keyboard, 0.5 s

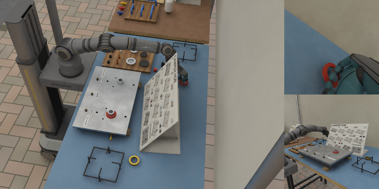R 254 1229 1169, 0 100 0, 82 0 -57, 0, tips 15 29 90, 16 46 92, 5 36 55. Base. Camera 1229, 2 76 65, 100 -3 0

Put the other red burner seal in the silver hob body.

> r8
